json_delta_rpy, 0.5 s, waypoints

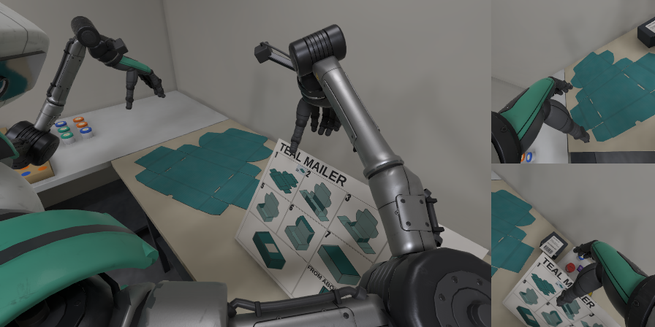R 553 -192 302, -4 11 -99, 100 -1 -4, 96, tips 15 -12 123, 21 106 124, 4 106 125, -13 107 122, -28 104 102. L 508 312 299, -1 0 -100, -100 0 1, 96, tips 15 12 123, 21 -106 124, 4 -106 125, -13 -107 122, -28 -104 102. Base. Camera 77 -376 576, 66 49 -57, 58 -81 -2

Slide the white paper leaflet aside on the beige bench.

{"right": {"position": {"x": -24.1, "y": 70.7, "z": -7.1}, "rotation": {"roll": 24.2, "pitch": 12.4, "yaw": -4.7}}, "left": {"position": {"x": -0.2, "y": 0.0, "z": 0.5}}}
